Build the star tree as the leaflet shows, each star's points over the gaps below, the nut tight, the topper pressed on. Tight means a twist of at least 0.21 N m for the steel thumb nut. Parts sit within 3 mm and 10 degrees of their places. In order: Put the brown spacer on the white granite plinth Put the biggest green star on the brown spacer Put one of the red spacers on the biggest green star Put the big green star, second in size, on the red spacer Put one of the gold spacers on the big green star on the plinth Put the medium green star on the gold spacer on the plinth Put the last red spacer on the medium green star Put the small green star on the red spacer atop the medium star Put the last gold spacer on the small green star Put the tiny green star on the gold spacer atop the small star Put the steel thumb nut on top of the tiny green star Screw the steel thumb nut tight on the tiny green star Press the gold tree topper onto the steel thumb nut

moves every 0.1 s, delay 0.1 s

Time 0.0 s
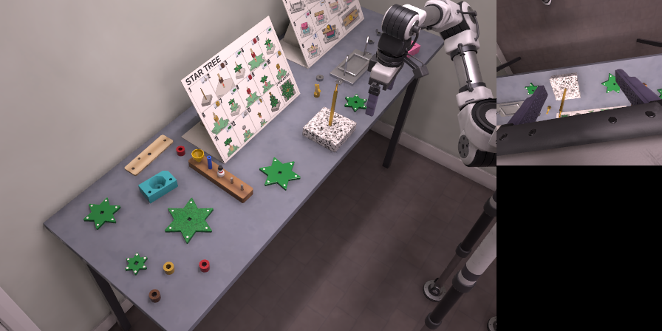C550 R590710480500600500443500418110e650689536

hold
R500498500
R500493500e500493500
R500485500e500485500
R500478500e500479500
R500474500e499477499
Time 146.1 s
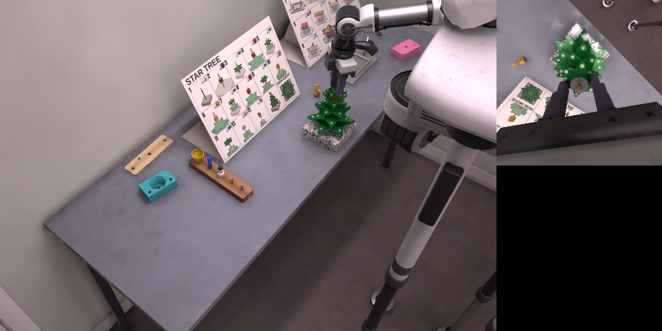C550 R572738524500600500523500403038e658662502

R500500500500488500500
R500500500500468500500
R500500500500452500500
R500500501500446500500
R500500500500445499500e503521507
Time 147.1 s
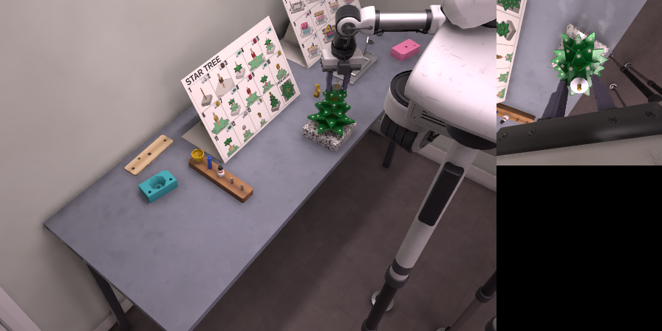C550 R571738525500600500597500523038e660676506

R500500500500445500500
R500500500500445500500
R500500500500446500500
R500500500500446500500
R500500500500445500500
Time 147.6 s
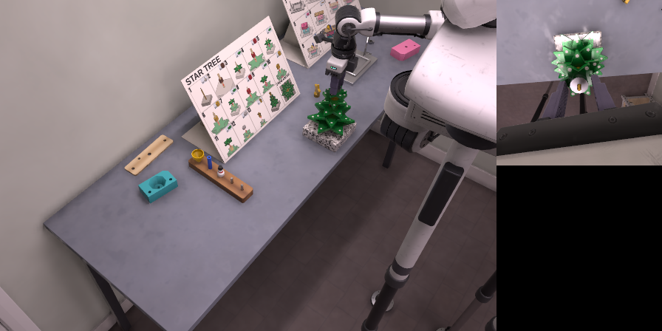C550 R571738525500600500544500590038e660682507

R500500500500445500500
R500500500500446500500
R500500500500446500500
R500500500500445500500e498515503
R500500500500445500500
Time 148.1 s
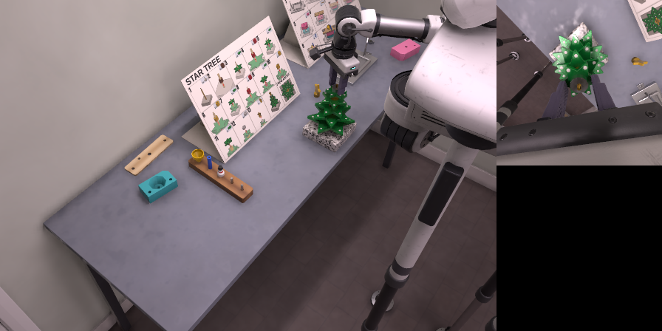C550 R571738524500600500450500586038e660688508

R500500500500445500500
R500500500500445500500e500500500
R500500500500446500500e499489499
R500500500500446500500
R500501500500445500500
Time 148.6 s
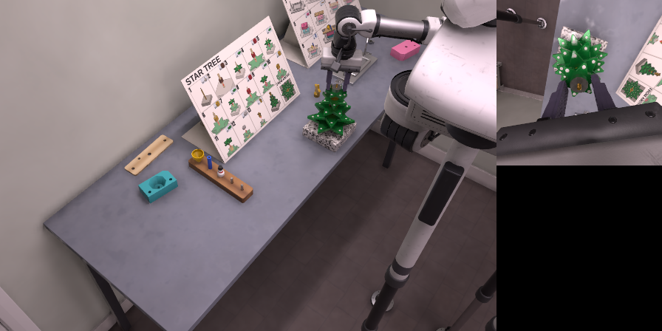C550 R571738524500600500400500506038e660690509

R500500500500445500500
R500500500500447500500
R500500500500451500500
R500500500500462500482
R500500500500476500500
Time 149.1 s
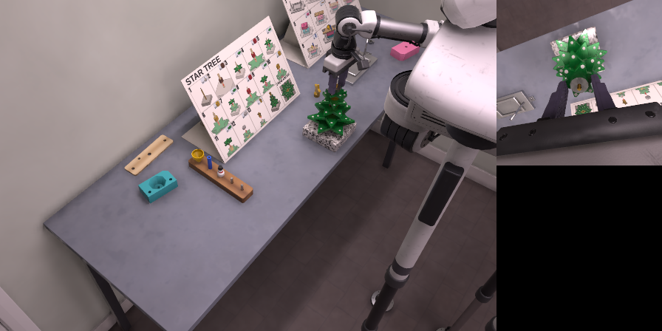C550 R572738524499600500435499424038e659694509

R500500500500489500500
R500500500500496500500
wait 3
R500500500500500500492
hold
hold
R500500500500522500500e503475496
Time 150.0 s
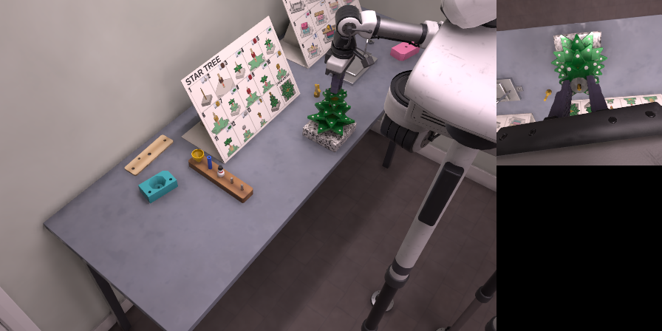C550 R572738524499600499448499415025e659695509

R500500500500544499500
R500500500500554499500
R500500500500555500500
R500500500500555500500
R500500500500555500500
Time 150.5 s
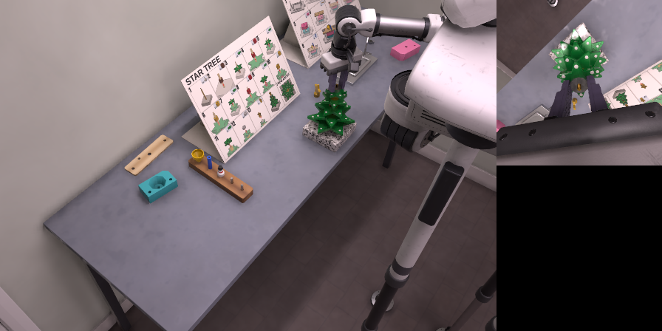C550 R571738524499600500405499467025e660686508

R500500500500555500500
R500500500500554500500
R500500500500554500500
R500500500500555500500
R500500500500555500500
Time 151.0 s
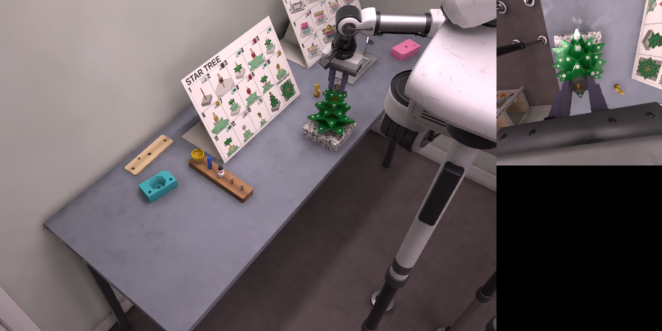C550 R571738524499600500420499560025e660679506

R500500500500555500500e499492498
R500500500500555500500
R500500500500555500500
R500500500500554500500
R500500500500554500500
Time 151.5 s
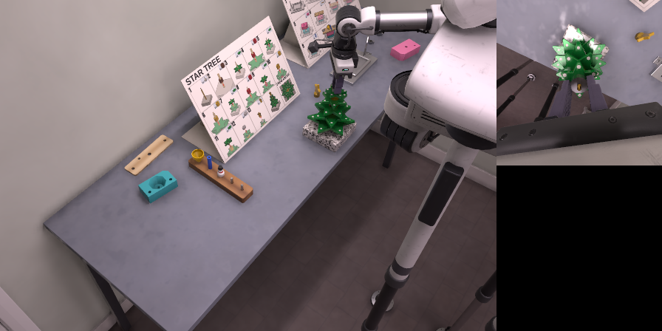C550 R571738524500600501506499600025e660673505

R500500500500555500500
R500500500499555500500
R500500500499555500500e498494499
R500499500500555500500e501506502
R500499500500555500500e502508502
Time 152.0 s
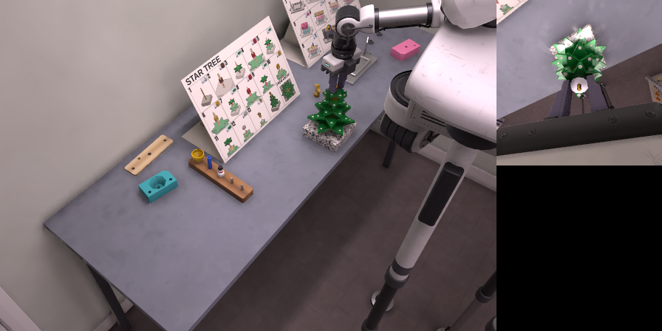C550 R571738524500600500586500550025e658665503

R500499500500554500500
R500499500500554500500e500503501
R500499500500555500500e501504501
R500499500500555500500
R500499500500555500500e500500500
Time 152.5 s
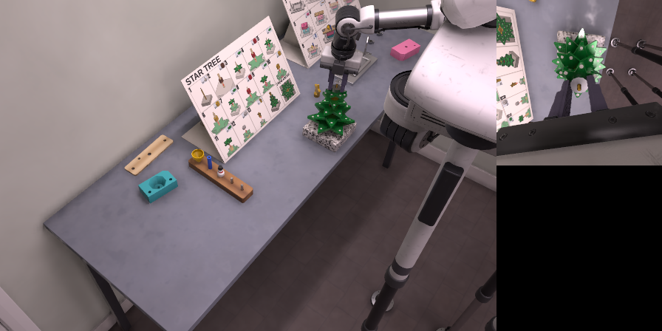C550 R572738524500600500590500456025e659668504

R500499500500555500500e501503501
R500499500500551500500
R500499500500533500500
hold
R500499500500502500500
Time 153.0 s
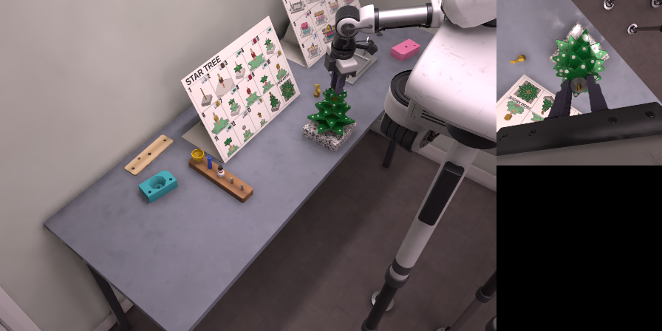C550 R572738524500600500525500403025e658665503

hold
R500499500500500500514
R500499500500500500513
hold
hold
hold
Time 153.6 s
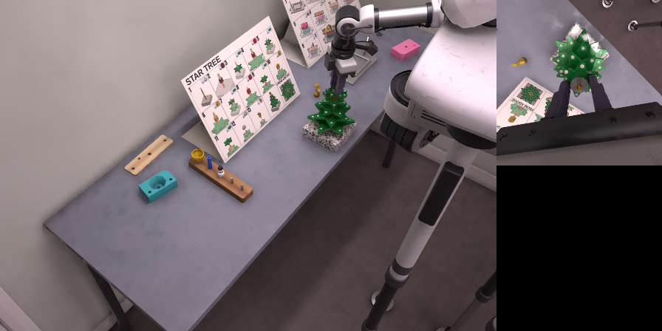C550 R572738524500600500523500403038e658665503

hold
R500501500500496500500
R500501500500478500500
R500500500500459500500
R500500500500448500500e503520505
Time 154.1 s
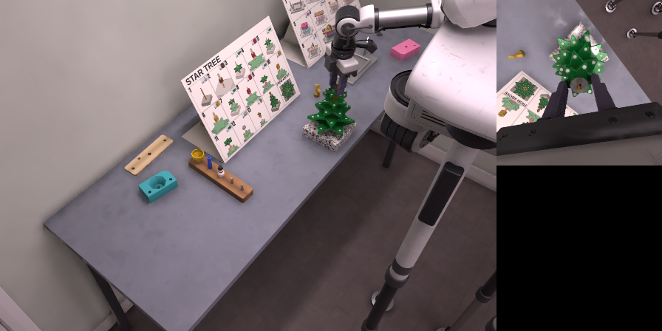C550 R572738524500600500542500409038e658666504

R500500500500445500500
R500500500500445500500
R500500500500445500500
R500500500500446500500
R500500500500446500500
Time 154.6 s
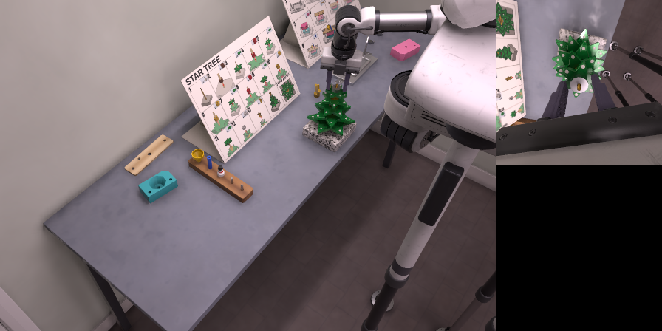C550 R572738524500600500599500485038e660675506

R500500500500445500500
R500500500500445500500
R500500500500445500500
R500500500500446500500e501516503
R500500500500446500500
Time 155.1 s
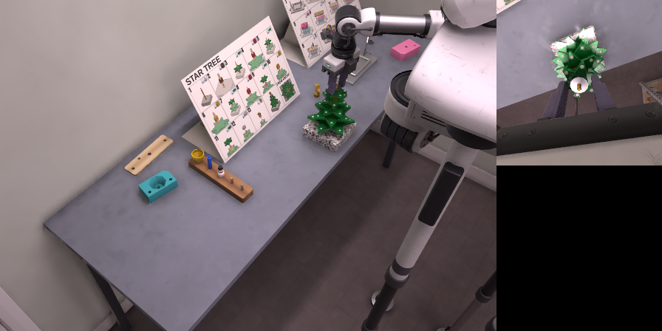C550 R571738525500600500560500580038e660683507

R500500500500445500500
R500500500500445500500
R500500500500445500500
R500500500500446500500
R500500500500446500500
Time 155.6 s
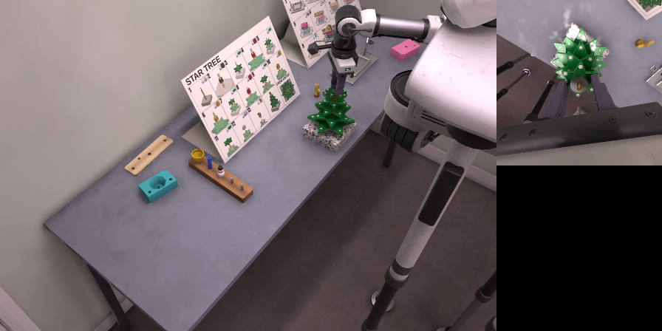C550 R571738524500600500476500597038e660688508

R500500500500445500500
R500500500500445500500e500501500
R500500500500445500500e500493499
R500500500500446500500
R500500500500446500500
